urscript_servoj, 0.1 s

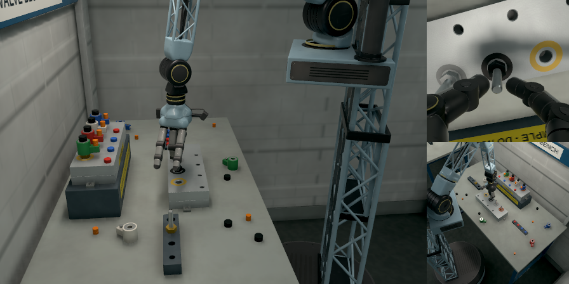R joints -32 50 1 120 -5 10 -55, 507 289 125, 0 0 -100, -5 100 0, 19, tips 0 -23 176, 30 125 157, 0 20 178, -30 124 157. Torso joints 768. Base. Camera 123 1445 684, 20 -90 -39, -97 -23 1
servoj([-0.5507, 0.8656, 0.0243, 2.1004, -0.0870, 0.1725, -0.9683])
rq_move(222)
set_thumb([0.000, -0.023, 0.176])
set_index([0.030, 0.125, 0.157])
set_middle([0.000, 0.020, 0.178])
set_ring([-0.030, 0.124, 0.157])
set_torso([0.768])
set_base([0.000, 0.000, 0.0000])

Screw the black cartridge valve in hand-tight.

servoj([-0.4959, 0.8664, 0.0852, 2.1005, -0.3335, 0.1848, -1.2385])
set_thumb([0.000, -0.022, 0.175])
set_index([0.030, 0.124, 0.157])
set_middle([0.000, 0.021, 0.178])
set_base([0.000, 0.000, -0.0002])
